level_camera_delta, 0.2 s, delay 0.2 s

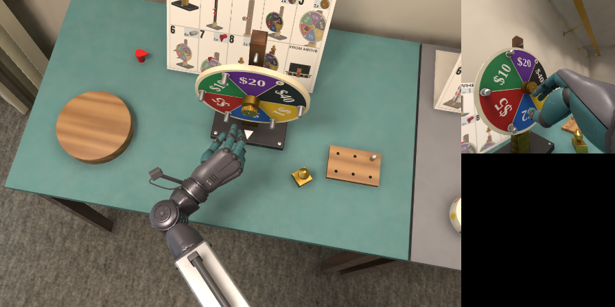R -5 932 360, 27 39 88, 74 -67 6, 24, tips 15 28 122, 24 67 123, 6 67 123, -8 31 78, -18 32 70. Base. Camera 1131, 0 95 32, 100 0 0

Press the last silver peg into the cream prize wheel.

R585530492466502508500t500500500m500501500r500499499l500500500 B500500500
